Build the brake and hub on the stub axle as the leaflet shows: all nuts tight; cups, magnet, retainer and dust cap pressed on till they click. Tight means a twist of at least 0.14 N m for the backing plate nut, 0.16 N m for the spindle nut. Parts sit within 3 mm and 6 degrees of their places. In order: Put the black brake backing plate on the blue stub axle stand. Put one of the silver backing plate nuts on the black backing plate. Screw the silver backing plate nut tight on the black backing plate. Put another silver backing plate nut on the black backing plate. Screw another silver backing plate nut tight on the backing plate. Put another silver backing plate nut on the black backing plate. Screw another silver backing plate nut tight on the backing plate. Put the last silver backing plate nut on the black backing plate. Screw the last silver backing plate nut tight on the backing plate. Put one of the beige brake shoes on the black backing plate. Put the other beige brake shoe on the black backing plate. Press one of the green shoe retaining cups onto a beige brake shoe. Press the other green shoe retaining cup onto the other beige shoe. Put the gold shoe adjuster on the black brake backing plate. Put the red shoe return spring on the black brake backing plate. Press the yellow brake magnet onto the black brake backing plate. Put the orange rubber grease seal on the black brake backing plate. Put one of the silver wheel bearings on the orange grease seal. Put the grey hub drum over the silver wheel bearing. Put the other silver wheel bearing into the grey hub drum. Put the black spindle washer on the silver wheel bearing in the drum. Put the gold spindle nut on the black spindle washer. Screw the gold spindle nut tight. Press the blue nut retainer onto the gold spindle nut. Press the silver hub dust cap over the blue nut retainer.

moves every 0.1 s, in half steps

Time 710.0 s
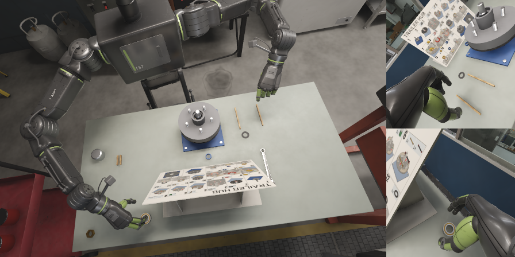C565 R422697254528594520561499421062t515508624i524585625m506586625r490540566l478539559e346641322 L549681373500600500539500592035t515488624i515419625m506457574r490459566l479461560e551640468

R510536461
R507522485
hold
R499498502
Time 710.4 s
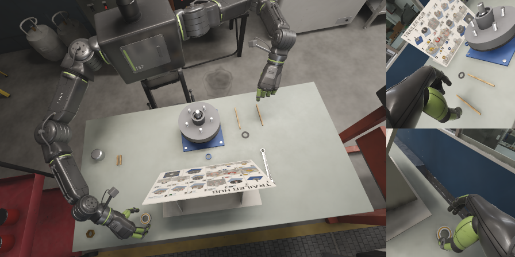C565 R423702249528594520562498421062t515508624i524585625m506586625r490540566l478539559e353645320 L549681373500600500539500592035t515488624i515419625m506457574r490459566l479461560e551640468

hold
hold
Rt500497501i499504501m500495498
Rt500491501i497510501m499481490
Rt500485500i494516499m499463470
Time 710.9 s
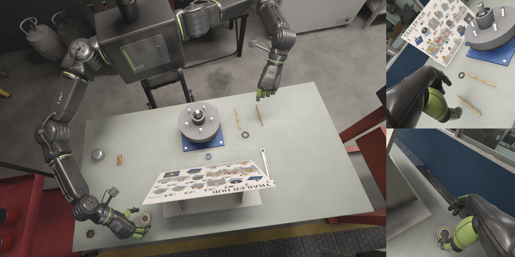C565 R423702249528594520561498421064t515504625i523590626m506578622r490540566l478539559e354645320 L549681373500600500539500592035t515488624i515419625m506457574r490459566l479461560e551640468

Rt500484499i493515498m500466456
Rt500489498m501481463
Ri497504499m501495480
hold
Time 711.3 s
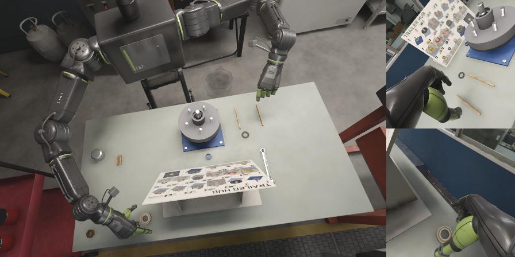C565 R423702249528594520562498421071t515489623i516606624m506544577r490540566l478539559e354645320 L549681373500600500539500592035t515488624i515419625m506457574r490459566l479461560e551640468

Rt500499500m500499498
R498500501t500510501i500495501m500500499
R499508502t500517501i500488501e505500497
R501518502i500488501e506502500
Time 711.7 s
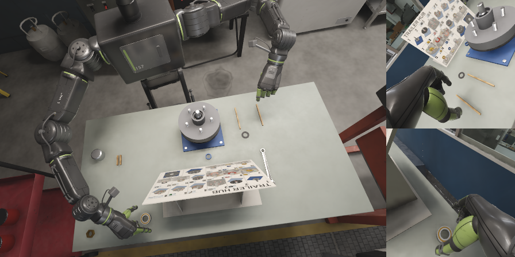C565 R423703249528594520562498421058t515498624i515598626m506544574r490540566l478539559e354645320 L549681373500600500539500592035t515488624i515419625m506457574r490459566l479461560e551640468

R501522502t500510500i500491499
R499526504t500504500i500499500
R499524504t500516500i500488501m500500498r500500499l501500499
R499522502t500502500i500495500m500499500r499500500l501500500 L498498501
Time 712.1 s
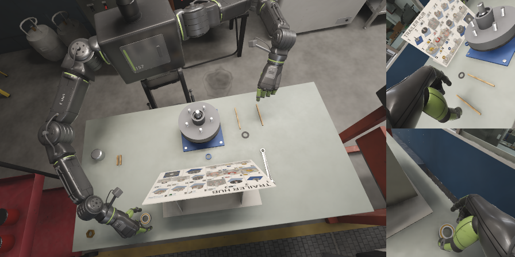C565 R424708249528594520562498421041t515510624i515589626m506544574r490540566l479539559e355648320 L549681373500600500539500592035t515488624i515419625m506457574r490459566l479461560e551640468

R499512502t500510500i500490500m500500499r500500499l500500499
Rt500494500i500502499m500500501r500500501l500500501
hold
hold
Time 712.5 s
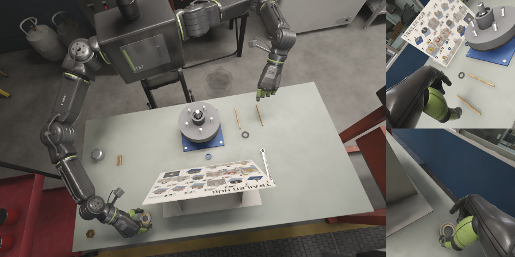C565 R424710249528594520562498421037t515511625i515584625m506544574r490540566l479539560e356649320 L549681373500600500539500592035t515488624i515419625m506457574r490459566l479461560e551640468

hold
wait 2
R500498500
hold
R499496502
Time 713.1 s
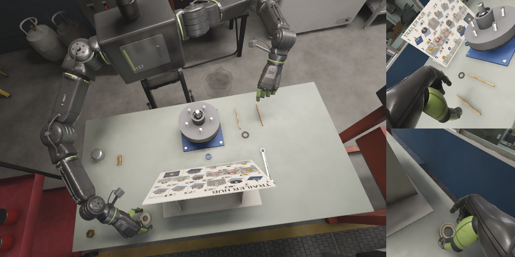C565 R424710249528594520562498421040t515509624i515585625m506544574r490540567l479539560e356649320 L549681373500600500539500592035t515488624i515419625m506457574r490459566l479461560e551640468

hold
hold
R487510500
R480520498
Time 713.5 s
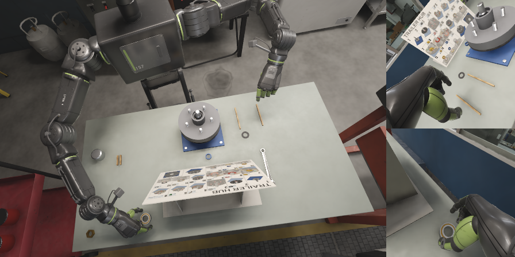C565 R423711249528594520562498421040t515509624i515585625m506544574r490540567l479539560e356649320 L549681373500600500539500592035t515488624i515419625m506457574r490459566l479461560e551640468

R484528499
R494528500
R498522501
R499512502
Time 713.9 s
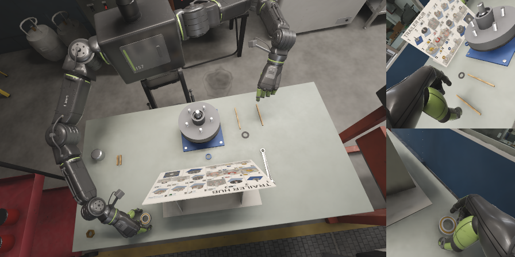C565 R422717248528594520562498421040t515509624i515585625m506544574r490540567l479539560e358653321 L549681373500600500539500592035t515488624i515419625m506457574r490459566l479461560e551640468

R499508502
R499508504
R497506503
hold
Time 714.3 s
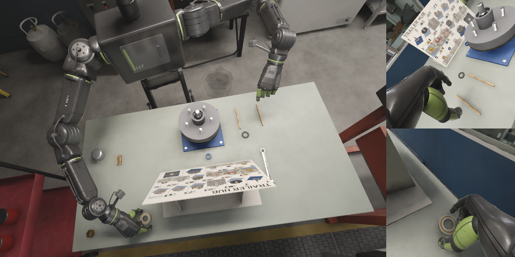C565 R422718248528594520562498421040t515509624i515585625m506544574r490540567l479539560e358653321 L549681373500600500539501592035t515488624i515419625m506457574r490459566l479461560e551640468

hold
R497498503t500506500i500494500
R497492503
R498490501498500499500t500505500i500495500
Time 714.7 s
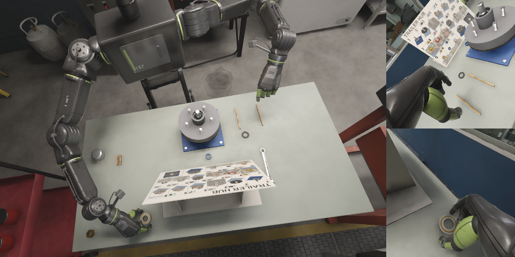C565 R422717249528594520562499421034t515513624i515581625m506544574r490540567l479539560e358653321 L549681373500600500539500592035t515488624i515419625m506457574r490459566l479461560e551640468

Rt500504500i500495500
Ri500495500
Rt500503500i500495500
Rt500504500i500495500
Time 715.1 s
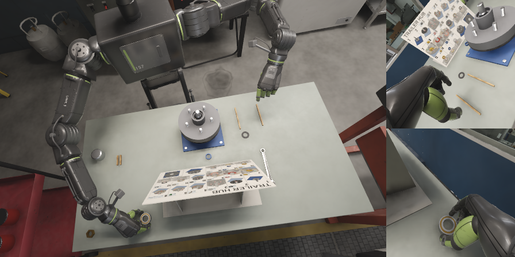C565 R422717249528594520562498421028t515516624i515575625m506544574r490540567l479539560e357653321 L549681373500600500539500592035t515488624i515419625m506457574r490459566l479461560e551640468

Rt500504500i500496500
Rt500501500i500499500
Rt500505499i500495499m500500499r500500499l500500499
Rt501510498i501490498m500500497r500500497l500500497
Rt500513498i501487498l501500497
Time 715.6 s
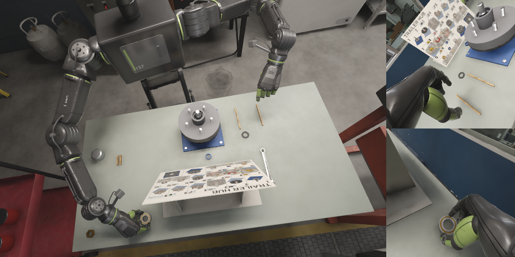C565 R422717248528594520562498421025t515518624i515573625m506544573r490540565l479539559e357653321 L549681373500600500539500592035t515488624i515419625m506457574r490459566l479461560e551640468

Rm500500497r500500497
Rt500513498i501487498m500500497r500500497l501501498
Rt501513498m500500497r500500497l500500498
Rm500500497r500500497l500500498
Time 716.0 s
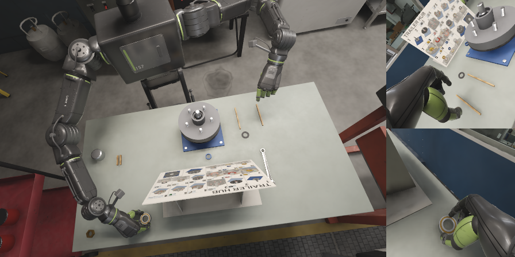C565 R422717248528594520562498421024t515518624i515572625m506544569r490540562l479540556e357653321 L549681373500600500539500592035t515488624i515419625m506457574r490459566l479461560e551640468

Rm500500497r500500497l500500498
hold
Rm500500497r500501497l500501498
hold
hold
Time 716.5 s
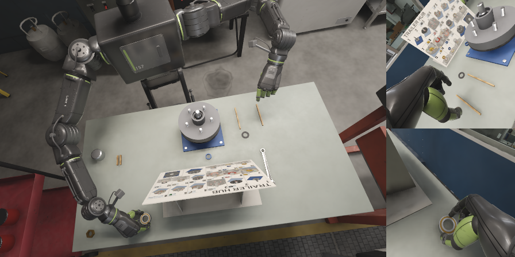C565 R422717248528594520562498421024t515518624i515572625m506544564r490541557l478541552e357653321 L549681373500600500539500592035t515488624i515419625m506457574r490459566l479461560e551640468

R498492501m500501498r500501499l500501498
R499486502
R499480502
R498478501r499501499
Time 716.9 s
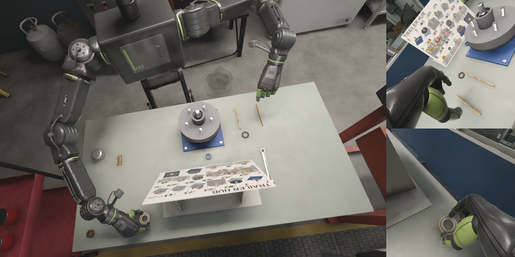C565 R422714249528594520562498421025t515518624i515572625m506545563r490541557l478542551e357652321 L549681373500600500539500592035t515488624i515419625m506457574r490459566l479461560e551640468

R498474501
R498470501
R499468502
R499468502e492478498
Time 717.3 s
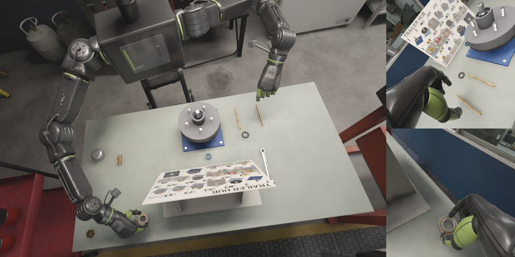C565 R422708249528594520562498421025t515518624i515572625m506545563r490542556l478542551e355649321 L549681373500600500539500592035t515488624i515419625m506457574r490459566l479461560e551640468

R498478501
hold
hold
hold
R496474520t500516497i502485496r500501500
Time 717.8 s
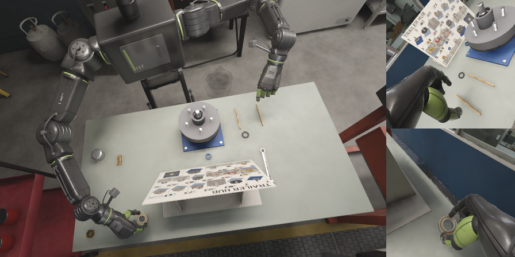C565 R421707248528594520562498421025t515518624i515572625m506545563r490542556l478542551e354647320 L549681373500600500539500592035t515488624i515419625m506457574r490459566l479461560e551640468

R495452544500498500500
R488444576498492499500t501516497
R486448602499488498500
R485452612501486498500e422468545
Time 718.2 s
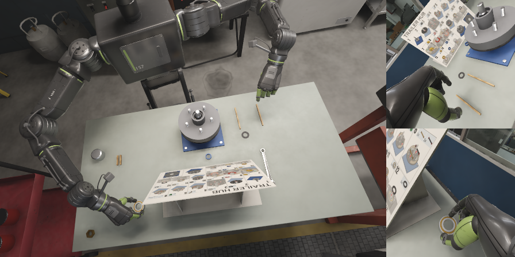C565 R419697263527594520565497424025t515518624i515572625m506545563r490543556l478542551e339640326 L549681373500600500539500592035t515488624i515419625m506457574r490459566l479461560e551640468

R484456616502486501500e432466544
R486458617500484500500e437472548
R492458617500484500500e443478550
R507456615500486500500e459480540
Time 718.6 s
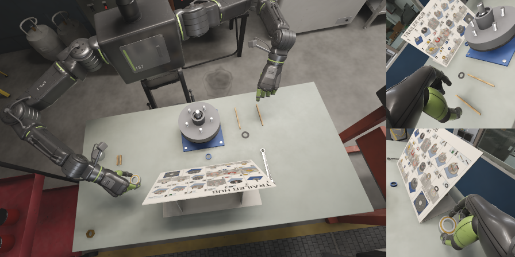C565 R416688288525594522573497431025t515518624i515572625m506545563r490543556l478542551e324634337 L549681373500600500539500592035t515488624i515419625m506457574r490459566l479461560e551640468

R527456611502486501500
R553458600502484501500
R576458588502484499500
R590460575501484498500
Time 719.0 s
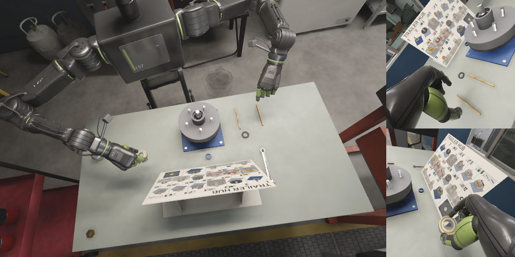C565 R426679310522594525579497439025t515518624i515572625m506545563r490543556l478542551e324632337 L549681373500600500539500592035t515488624i515419625m506457574r490459566l479461560e551639468

R596464569500486500500e559488443
R599464567500486500500e575482437
R596464569501486498500
R596462569501486498500
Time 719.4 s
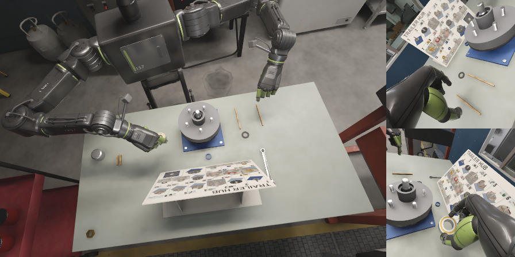C565 R447672325519594527585497448025t515518624i515572625m506545563r490543556l478542551e339629325 L549681373500600500539500592035t515488624i515419625m506457574r490459566l479461560e551640468

R597462567500486500500
R597464567500486500500
R595466566501486498500e615478466
R589470565501488498500e609476477 Le499494504
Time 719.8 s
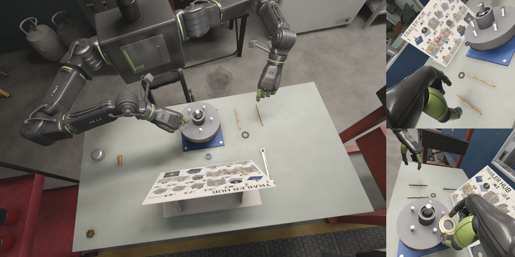C565 R468665339516595529590498457025t515518624i515572625m506545563r490543556l478542551e364625315 L549681373500600500539500592035t515488624i515419625m506457574r490459566l479461560e551639468

R581476558499490498500e598478486
R558498545501494498500e577498494
R537508530
R515510513
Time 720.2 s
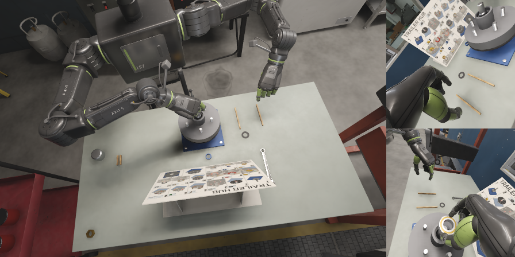C565 R482664349515594529592497462025t515518624i515572625m506545563r490543556l478542551e380623314 L550681373500600500539501592035t515488624i515419625m506457574r490459566l479461560e551639468

R501506504
hold
hold
R494508500
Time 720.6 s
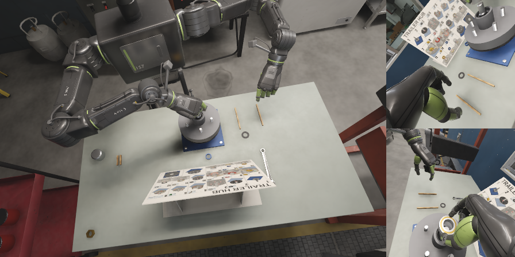C565 R482665349516594529592497462025t515518624i515572625m506545563r490543556l478542551e381624314 L549681373500600500539500592035t515488624i515419625m506457574r490459566l479461560e551639468

R490518499
R490522499
R494520500
R496520501499500502500
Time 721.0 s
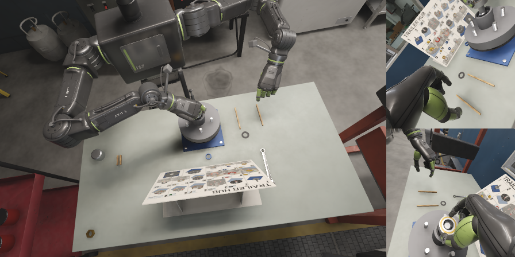C565 R481670349516594529592497462025t515518624i515572625m506545563r490543556l478542551e380627314 L549681373500600500539500592035t515488624i515419625m506457574r490459566l479461560e551639468

R498520501
R498518501
R498516501
R498510501
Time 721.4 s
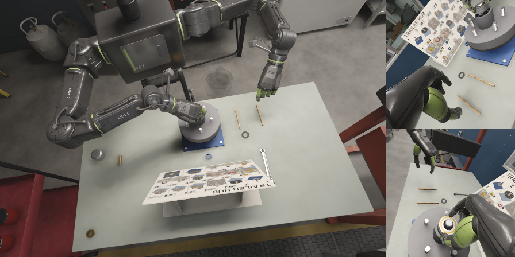C565 R481674349515595529592498462025t515518624i515572625m506545563r490543556l478542551e380630314 L549681373500600500539500592035t515488624i515419625m506457574r490459566l479461560e551639468

hold
hold
hold
R500500500502500499500
R501502498
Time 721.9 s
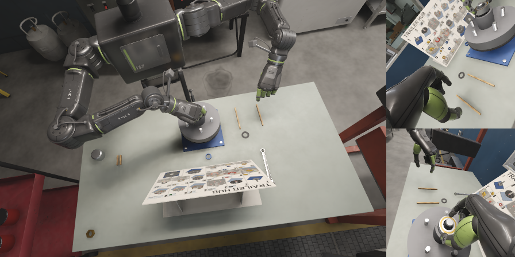C565 R482675349515594530592498462025t515518624i515572625m506545563r490543556l478542551e380631314 L549681373500600500539500592035t515488624i515419625m506457574r490459566l479461560e551639468

R501504498
R498504501
R497506503
R498506501
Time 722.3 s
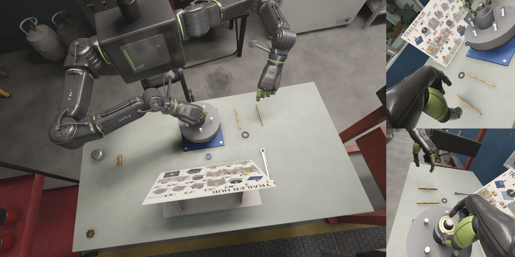C565 R482676349515594530592498462025t515518624i515572625m506545563r490543556l478542551e380632314 L549681373500600500539500592035t515488624i515419625m506457574r490459566l479461560e551639468

R498506501
R498508501
hold
hold
